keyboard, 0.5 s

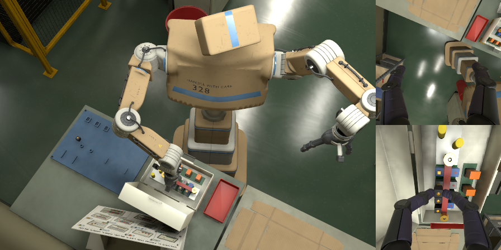R -86 1588 476, -1 100 0, 48 0 88, 12, tips 0 -15 145, 0 14 146. L 449 1201 471, 0 100 0, -100 0 8, 126, tips 0 75 146, 0 -74 147. Base. Camera 1718, -1 90 43, 100 1 0

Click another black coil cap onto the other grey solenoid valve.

R> d8 f9 w3 k3 j12 x11 L> d1
